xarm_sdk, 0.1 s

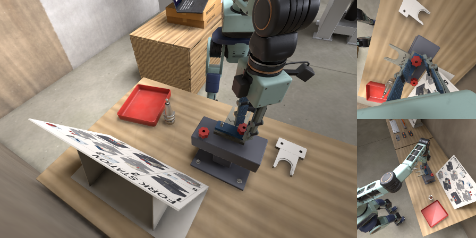R 684 -63 183, 0 0 -100, 93 36 0, 40. Camera 1001 -170 579, -63 -13 -76, -13 99 -7
arm.set_servo_cartesian([684.2, -62.6, 183.1, 179.9, 0.2, 111.2])
arm.set_gripper_position(248)

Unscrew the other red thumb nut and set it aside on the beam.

arm.set_servo_cartesian([684.1, -62.5, 183.0, 179.9, 0.2, 87.2])
